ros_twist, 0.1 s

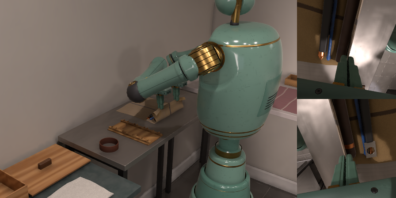R 354 -78 934, -12 0 -99, 99 -1 -12, 2. L 355 66 935, -13 0 -99, -99 1 13, 2. Base. Camera -624 1520 1728, 54 -74 -40, -80 -60 3

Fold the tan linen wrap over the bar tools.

right_twist: {linear: {x: 0.105, y: -0.002, z: -0.007}, angular: {x: 0.03, y: 0.31, z: 0.00}}
right_gripper: {position: 0.001}
left_twist: {linear: {x: 0.107, y: -0.001, z: -0.016}, angular: {x: 0.01, y: 0.26, z: 0.00}}
left_gripper: {position: 0.001}
cmd_vel: {linear: {x: 0.000, y: 0.000}, angular: {z: 0.00}}
